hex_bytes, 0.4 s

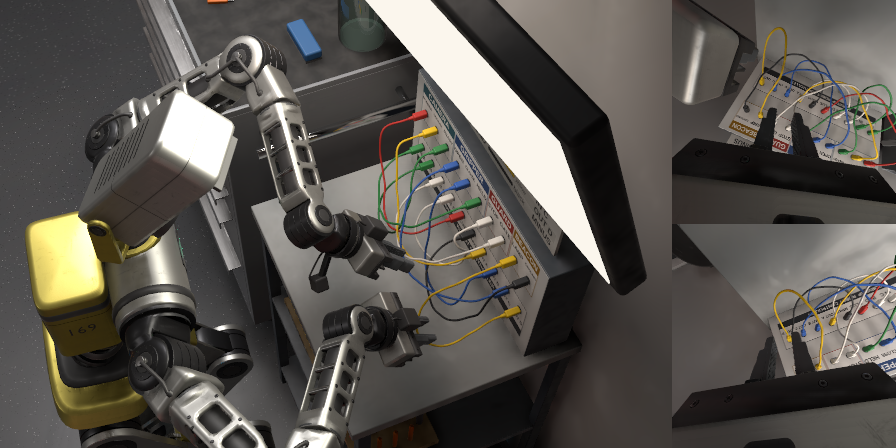R 131 1440 770, 61 71 36, -34 -17 92, 22. L 93 1365 862, 71 70 13, -39 22 89, 22. Base. Camera 1603, -1 83 56, 100 1 0

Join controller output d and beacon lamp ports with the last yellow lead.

7F8A6763387382D73CCD183AC2C6AD7568398F3CD1800800800
